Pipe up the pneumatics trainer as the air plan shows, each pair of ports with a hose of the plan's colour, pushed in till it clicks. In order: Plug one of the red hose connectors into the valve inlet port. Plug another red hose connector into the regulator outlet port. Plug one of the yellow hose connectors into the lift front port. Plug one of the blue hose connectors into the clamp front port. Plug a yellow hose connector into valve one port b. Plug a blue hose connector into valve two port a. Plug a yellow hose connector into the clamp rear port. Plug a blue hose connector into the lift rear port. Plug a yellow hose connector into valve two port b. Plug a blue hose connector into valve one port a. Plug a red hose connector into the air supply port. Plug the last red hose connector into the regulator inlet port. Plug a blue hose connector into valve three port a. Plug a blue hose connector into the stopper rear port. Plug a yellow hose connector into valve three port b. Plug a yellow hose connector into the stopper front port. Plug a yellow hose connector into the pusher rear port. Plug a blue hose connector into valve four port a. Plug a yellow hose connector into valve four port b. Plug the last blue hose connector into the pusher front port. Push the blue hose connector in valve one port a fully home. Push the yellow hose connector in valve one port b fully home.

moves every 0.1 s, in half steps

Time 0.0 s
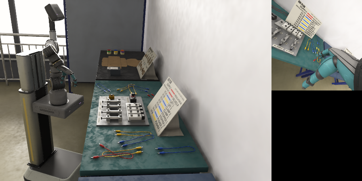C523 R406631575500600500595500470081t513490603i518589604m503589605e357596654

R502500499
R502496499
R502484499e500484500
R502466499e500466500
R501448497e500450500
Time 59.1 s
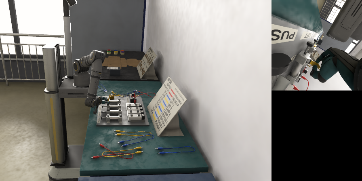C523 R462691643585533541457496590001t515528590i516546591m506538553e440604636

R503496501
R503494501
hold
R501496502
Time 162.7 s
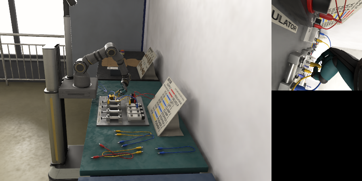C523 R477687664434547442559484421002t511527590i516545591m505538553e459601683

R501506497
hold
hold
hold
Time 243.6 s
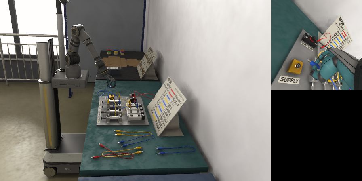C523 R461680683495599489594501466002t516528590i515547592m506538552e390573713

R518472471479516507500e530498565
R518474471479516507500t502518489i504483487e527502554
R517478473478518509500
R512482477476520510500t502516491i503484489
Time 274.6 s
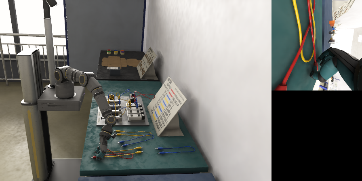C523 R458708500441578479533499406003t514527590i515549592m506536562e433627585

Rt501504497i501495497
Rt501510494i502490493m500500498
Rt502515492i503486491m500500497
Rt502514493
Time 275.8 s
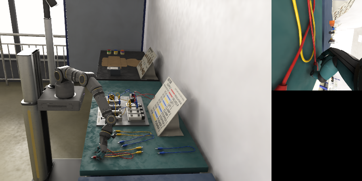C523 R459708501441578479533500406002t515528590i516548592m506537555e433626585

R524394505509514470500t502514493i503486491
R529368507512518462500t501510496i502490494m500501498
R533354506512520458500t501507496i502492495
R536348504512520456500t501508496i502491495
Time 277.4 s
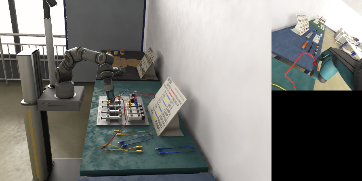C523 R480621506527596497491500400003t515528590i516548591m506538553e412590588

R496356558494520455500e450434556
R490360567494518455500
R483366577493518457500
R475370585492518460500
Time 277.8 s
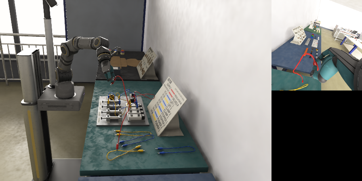C523 R480599515548587490481500402003t515528590i516548591m506538553e404580597

R470376589491518463500
R466380593491518463500
R463384596491516463500
R460388600490516465500t501508497i501492496
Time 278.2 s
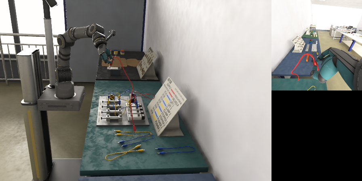C523 R475579529564575481472499404003t515528590i516548591m506538553e395572612

R460396595491514469500t502510496i502491495
R461406588491512473500t501507497i501493496
R467422575492510477500t502508497i501491495
R474438561494508481500t501506497i498493495
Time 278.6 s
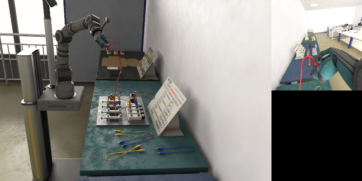C523 R470564543573562472465499406002t515528590i517548592m506538553e388569626

R484460539
R493478520498504494500t502506497
R499492507499502498500t502507497i502493496
hold
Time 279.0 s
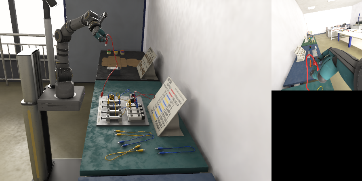C523 R467559548575558469462500407003t516527590i515547591m506538553e386569630

hold
hold
hold
hold
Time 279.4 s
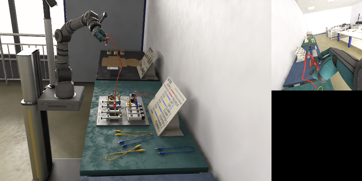C523 R467559548576558469462500407003t516528590i517547591m506538553e385569630

R503500497
hold
hold
R504500498
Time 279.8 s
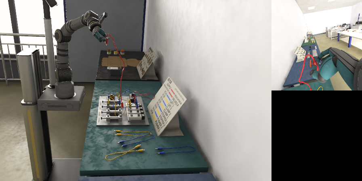C523 R467559547575558469462500407003t516528590i517547591m506538553e386569630

hold
hold
hold
hold
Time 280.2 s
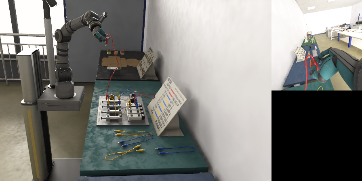C523 R468559548575558469462500407003t516528590i517547591m506538553e386569630

hold
hold
hold
hold
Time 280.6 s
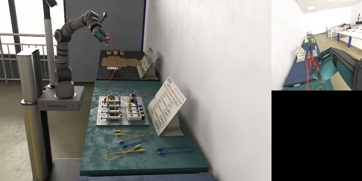C523 R468559547575558469462500407003t516528590i517547591m506538553e386569630

hold
hold
hold
hold
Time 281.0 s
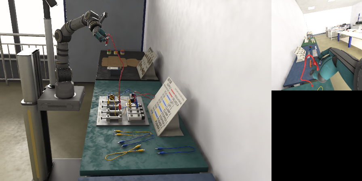C523 R468559547575558469462500407003t516528590i517547591m506538553e386569630

hold
hold
hold
hold
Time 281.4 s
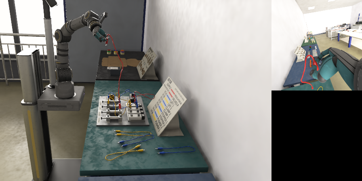C523 R468559547575558469462500407003t516528590i517547591m506538553e386569630

hold
hold
hold
hold
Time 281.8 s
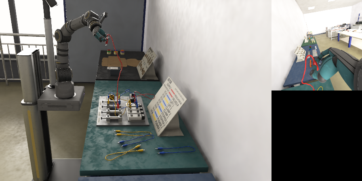C523 R468559547575558469462500407003t516528590i517547591m506538553e386569630

hold
hold
hold
hold
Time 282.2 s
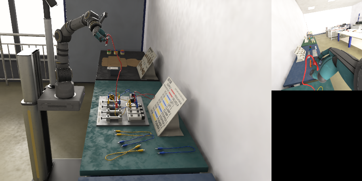C523 R468559547575558469462500407003t516528590i517547591m506538553e386569630

hold
hold
hold
hold
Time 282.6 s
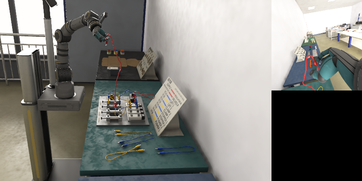C523 R468559547575558469462500407003t516528590i517547591m506538553e386569630

hold
B500502500
B500508500
B499517500
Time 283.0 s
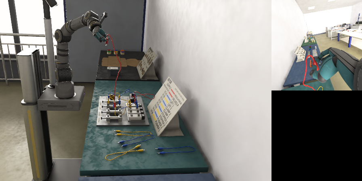C523 R468559548575558469462500407003t516528590i517547591m506538553e386569631

B499527499
B499536499
B499544499
B498551499
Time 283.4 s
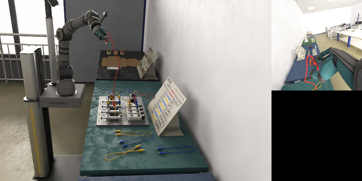C523 R466559561575558469462500407003t516528590i517547591m506538553e384569644

B498558499
B498564499
B498569499
B498572499
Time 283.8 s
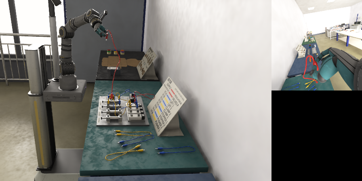C523 R463559586575558469462500408003t516528590i517547591m506538553e381569669

B498574499
B498575499
B497575499
B497573498
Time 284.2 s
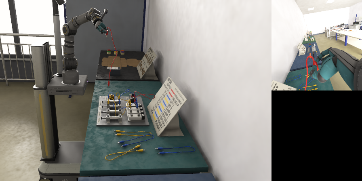C523 R460559617575558469462500408003t516528590i517547591m506538553e378569699

B498570498
B498566499
B498561499
B498555499
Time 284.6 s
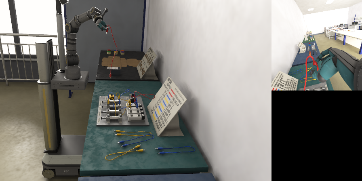C523 R456559644575558468461499408003t516528590i517547591m506538553e375569726

B499548499
B499540500
B499531500
B499522499
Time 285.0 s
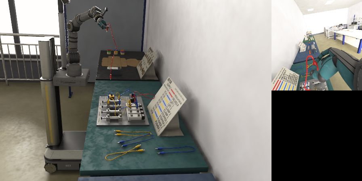C523 R455559661575558468461499408003t516528590i517547591m506538553e374569743

B500512499
hold
hold
hold
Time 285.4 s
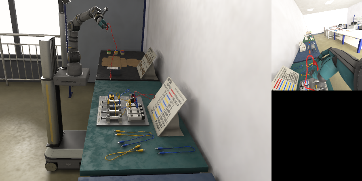C523 R454559663575558468461500408003t516528590i517547591m506538553e374569746

hold
hold
hold
hold
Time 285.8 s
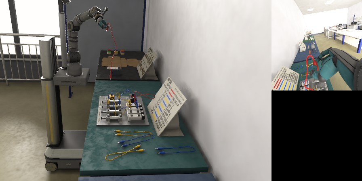C523 R454559663575558468461500408003t516528590i517547591m506538553e374569746

hold
hold
hold
R502500504
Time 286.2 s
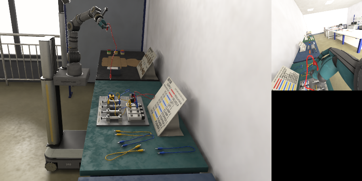C523 R454559663575558468461500408003t516528590i517547591m506538553e374569746

R508500529499502498500
R514502564498506494500
R524502603497510493500
R533504629496514491500
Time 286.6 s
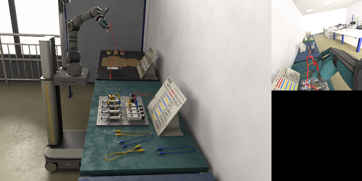C523 R456559670575556466459500409003t516528590i517547591m506538553e372570750

R540506644495516489500e488508553
R542508650495518489500t502509497i501491495e494510548
R543510651493516490500t502510496i501490494e504508540
R543510653493516490500t502512495i500488492e512506528
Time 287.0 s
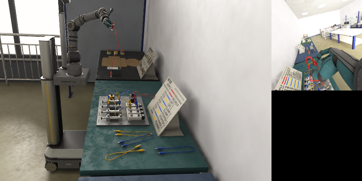C523 R462560692575550458451500413002t516528590i520547591m506538553e371571758

R543512651494516492500t502513493i498487490e521504515
R543514651493516490500t502515492i499485489e535502505
R540526646493516490500t503516492e541504511
R539544638495516489500e544512531
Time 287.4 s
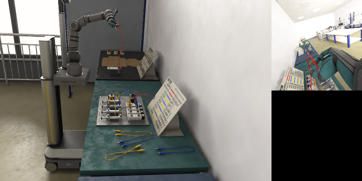C523 R468562716574545449444499417002t516528591i516547591m506538553e375572760

R534576620497514493500
R530606600498512494500
R524632572497508497500t501512494i502489493
R517644549497506499500t501513493i502488492
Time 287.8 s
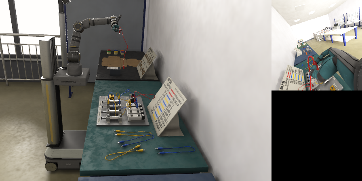C523 R473575733571540443438500422003t517528591i516547591m506538553e379575768

R510652528499506498500t501515492i503487491
R505654511t501516491i503486490
R501654491502506499500
R495652474
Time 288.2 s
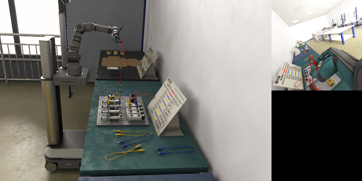C523 R474599736570539440435500424002t517528591i516547591m506538553e380578775

R489646455503506501500
R485642439
R481634425501506502500
R477630416
